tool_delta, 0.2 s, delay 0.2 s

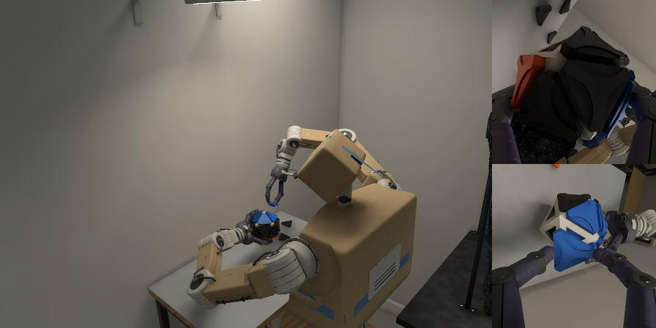R 67 771 1476, -34 77 -54, -49 -64 -59, 42, tips 0 -29 146, 0 30 146. L 22 851 1410, 63 21 74, -37 -76 53, 115, tips 0 65 148, 0 -67 148. Base. Camera 1020, -2 38 93, 100 5 0

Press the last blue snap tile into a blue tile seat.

R498504520497500498485t500509498i500488497 L500500500500500500485t500470502i500548503 B500500500
